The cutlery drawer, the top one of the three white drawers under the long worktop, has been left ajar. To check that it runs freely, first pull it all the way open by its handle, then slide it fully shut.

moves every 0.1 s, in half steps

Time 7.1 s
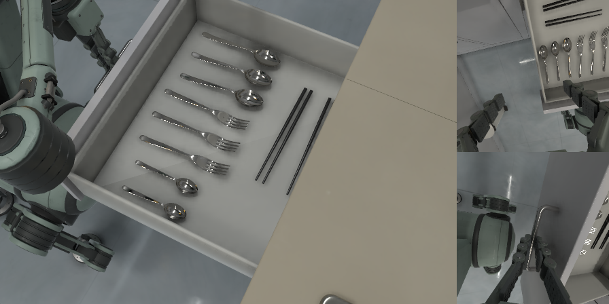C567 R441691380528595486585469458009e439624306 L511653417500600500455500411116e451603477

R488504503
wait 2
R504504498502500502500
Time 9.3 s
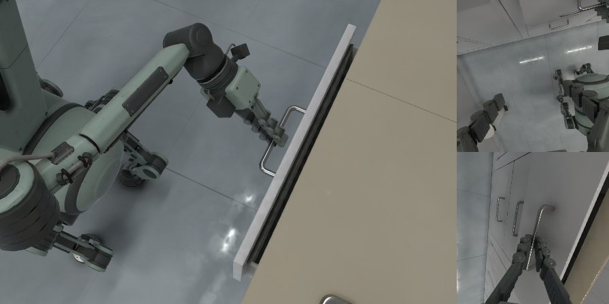C567 R521691340559575470567434467009e436628291 L511653417500600500455500411116e451603477

R554500476495500491500
R538500483497500492500
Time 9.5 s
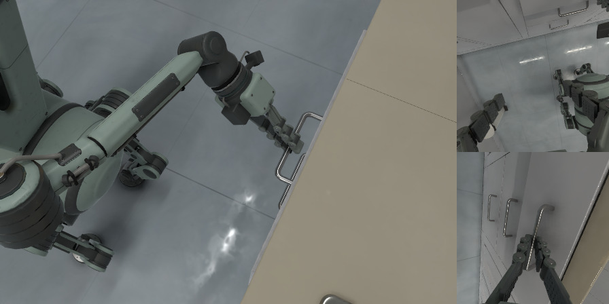C567 R527691337562572469565431468009e437630292 L511653417500600500455500411116e451603477

R527500489
R517500494
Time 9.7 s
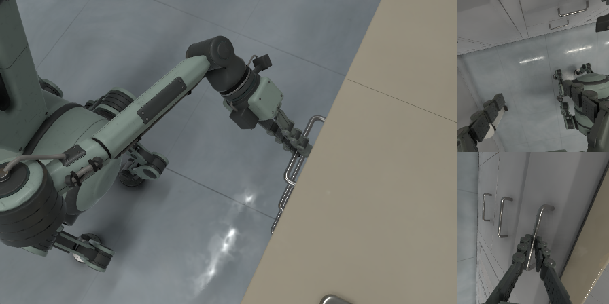C567 R530691336563571468564430468009e437630292 L511653417500600500455500411116e451603477

R512500497
R510500499
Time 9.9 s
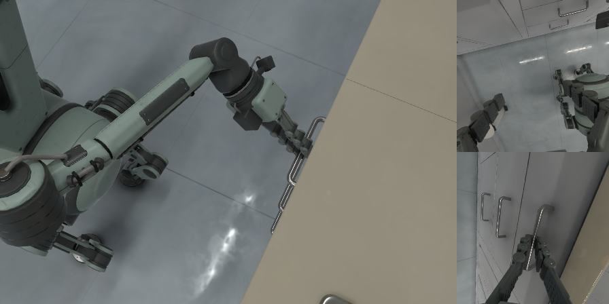C567 R531691335563571468564430468009e437631293 L511653417500600500455500411116e451603477

R510500497
hold
R512500497
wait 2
R508500499500500498514
R504500502500500498516
hold
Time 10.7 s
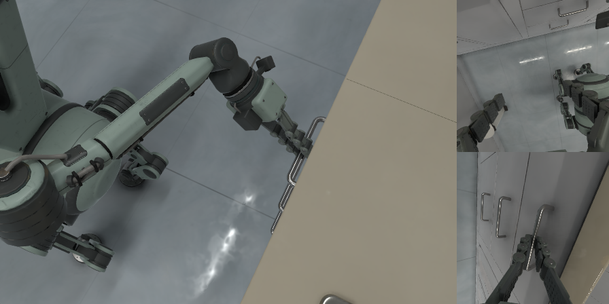C567 R531691335563571468564430468009e437631293 L511653417500600500455500411116e451603477

hold
hold
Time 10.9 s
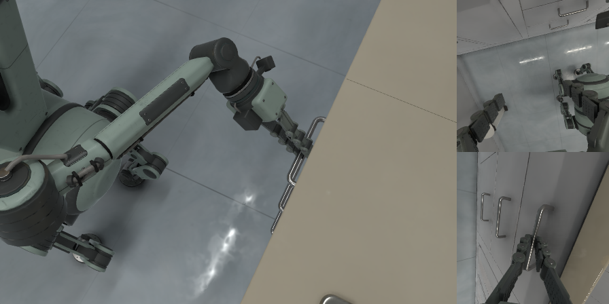C567 R531691336563571468564430469013e437631293 L511653417500600500455500411116e451603477

hold
hold
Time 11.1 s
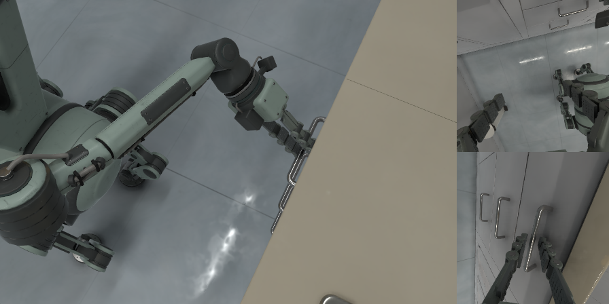C567 R531691336563571468563429468025e437631293 L511653417500600500455500411116e451603477

R496498500500500500503
R488492503
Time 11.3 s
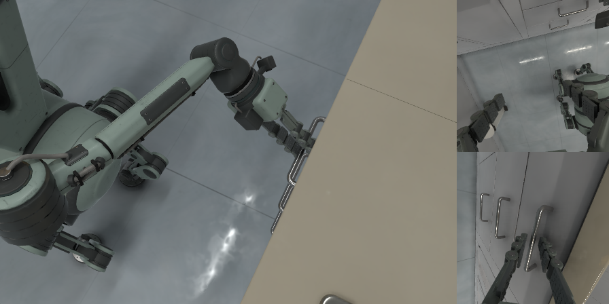C567 R531691336563571468563429469028e437631293 L511653417500600500455500411116e451603477

R481480510500500500530
R468466516
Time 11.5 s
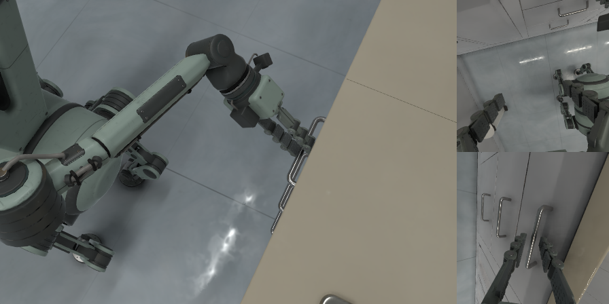C567 R529689337563571468563429469034e437629292 L511653417500600500455500411116e451603477

R454456521500500500540
R441448529500500500540
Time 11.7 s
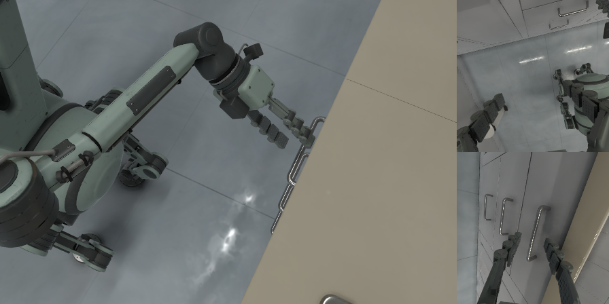C567 R524685339563571469563429469058e435626291 L511653417500600500455500411116e451603477

R433446534500500500540
R430452536500502502540
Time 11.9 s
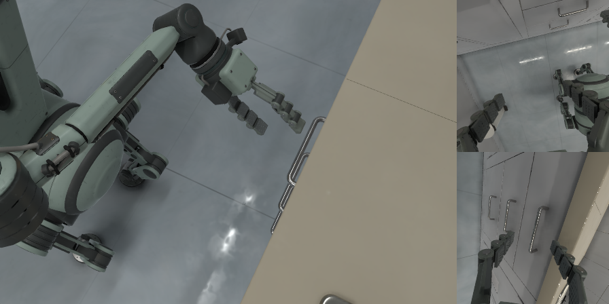C567 R517679343564570469563429469086e434621290 L511653417500600500455500411116e451603477

R433460532500502502530
R445472527
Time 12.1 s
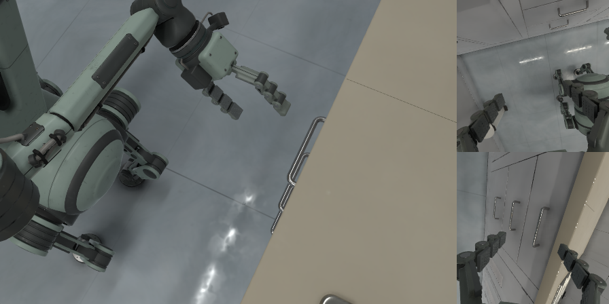C567 R509674346564571469563429468113e433618291 L511653417500600500455500411116e451603477

R462482519
R481492510
